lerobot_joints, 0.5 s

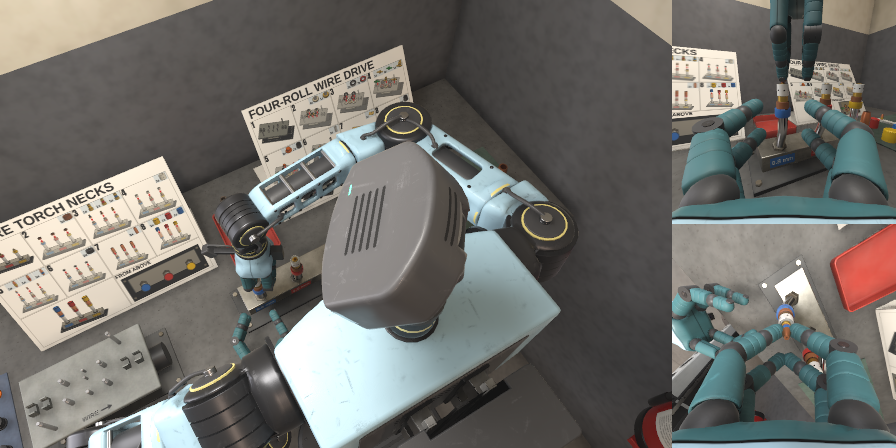R joints 85 -3 -94 92 -95 87 -54, 344 111 179, 1 0 -100, 86 -50 1, 3, tips 18 -7 131, 19 13 131, -19 6 130, -19 -5 130. L joints 29 55 -121 111 -101 -91 -140, 290 151 120, 90 -38 22, -39 -92 0, 42, tips 19 29 131, 19 -30 132, -19 -29 131, -19 29 131. Torso joints 781. Base. Camera -88 165 1079, 45 -23 -86, -49 -87 -2
{"right_j1.pos": 85.1, "right_j2.pos": -3.0, "right_j3.pos": -93.7, "right_j4.pos": 92.0, "right_j5.pos": -95.4, "right_j6.pos": 86.9, "right_j7.pos": -54.5, "right_grip.pos": 3, "right_thumb_x.pos": 18.1, "right_thumb_y.pos": -7.1, "right_thumb_z.pos": 131.0, "right_index_x.pos": 18.6, "right_index_y.pos": 12.5, "right_index_z.pos": 130.8, "right_middle_x.pos": -18.6, "right_middle_y.pos": 5.9, "right_middle_z.pos": 130.0, "right_ring_x.pos": -18.6, "right_ring_y.pos": -4.6, "right_ring_z.pos": 130.1, "left_j1.pos": 29.1, "left_j2.pos": 55.2, "left_j3.pos": -120.6, "left_j4.pos": 111.2, "left_j5.pos": -101.2, "left_j6.pos": -91.5, "left_j7.pos": -140.5, "left_grip.pos": 38, "left_thumb_x.pos": 18.6, "left_thumb_y.pos": 28.8, "left_thumb_z.pos": 131.1, "left_index_x.pos": 18.6, "left_index_y.pos": -29.6, "left_index_z.pos": 131.5, "left_middle_x.pos": -18.6, "left_middle_y.pos": -28.6, "left_middle_z.pos": 131.4, "left_ring_x.pos": -18.6, "left_ring_y.pos": 28.9, "left_ring_z.pos": 131.1, "t1.pos": 781.2, "forward.pos": 0.0, "left.pos": 0.0, "turn_left.pos": 0.0}

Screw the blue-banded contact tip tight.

{"right_j1.pos": 83.9, "right_j2.pos": -5.0, "right_j3.pos": -92.8, "right_j4.pos": 90.6, "right_j5.pos": -96.6, "right_j6.pos": 87.8, "right_j7.pos": -13.9, "right_grip.pos": 0, "right_thumb_x.pos": 18.5, "right_thumb_y.pos": 7.7, "right_thumb_z.pos": 123.4, "right_index_x.pos": 18.6, "right_index_y.pos": -7.6, "right_index_z.pos": 120.6, "right_middle_x.pos": -18.6, "right_middle_y.pos": -12.0, "right_middle_z.pos": 120.3, "right_ring_x.pos": -18.6, "right_ring_y.pos": 13.7, "right_ring_z.pos": 119.4, "left_j1.pos": 29.1, "left_j2.pos": 55.1, "left_j3.pos": -120.6, "left_j4.pos": 111.1, "left_j5.pos": -101.2, "left_j6.pos": -91.4, "left_j7.pos": -140.4, "left_grip.pos": 38, "left_thumb_x.pos": 18.6, "left_thumb_y.pos": 28.8, "left_thumb_z.pos": 131.1, "left_index_x.pos": 18.6, "left_index_y.pos": -29.2, "left_index_z.pos": 131.5, "left_middle_x.pos": -18.6, "left_middle_y.pos": -28.4, "left_middle_z.pos": 131.1, "left_ring_x.pos": -18.6, "left_ring_y.pos": 29.2, "left_ring_z.pos": 131.1, "t1.pos": 781.4, "forward.pos": -0.1, "left.pos": 0.0, "turn_left.pos": 0.0}
